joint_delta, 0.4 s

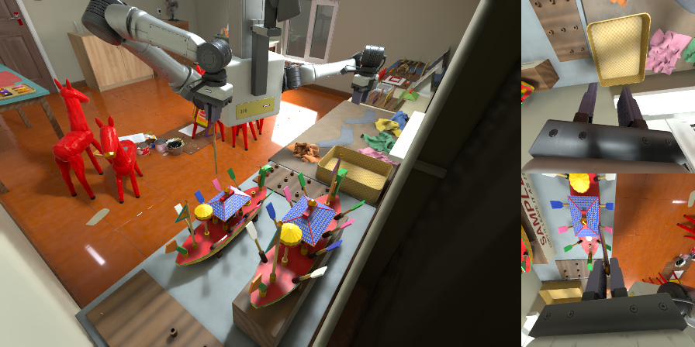R joints -2 134 21 127 -44 83 99, 320 -314 1219, -9 -7 -99, -84 -53 11, 10. L joints 113 70 -87 123 111 -106 57, 380 331 1170, 0 0 -100, 0 100 0, 34. Torso joints 323. Base. Camera 975 -601 1552, -64 46 -62, 56 83 4

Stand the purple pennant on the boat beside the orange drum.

R304525689556466411748490 L499501500501499501500500 B500500500
